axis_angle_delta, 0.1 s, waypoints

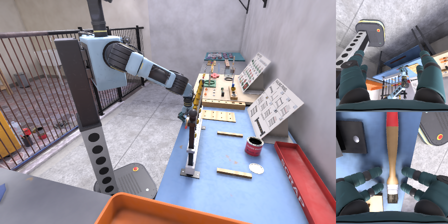R 506 -123 -7, 1 0 -100, -73 69 0, 33, tips 19 -25 109, 19 24 109, -19 25 109, -19 -25 109. L 340 439 304, 1 -38 -92, 100 3 0, 112, tips 18 66 131, 19 -66 131, -19 -66 131, -19 66 131. Base. Camera -121 -921 618, 44 76 -47, 86 -52 -3

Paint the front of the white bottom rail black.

right position: 0.0 0.0 0.0; gripper: 3.1; thumb: 0.0 0.2 0.0; index: 0.0 -0.2 0.0; middle: 0.0 -0.2 0.0; ring: 0.0 0.2 0.0
left position: 0.0 0.0 0.0; thumb: 0.0 0.0 0.0; index: 0.0 0.0 0.0; middle: 0.0 0.0 0.0; ring: 0.0 0.0 0.0
base: 0.0 0.0 0.0
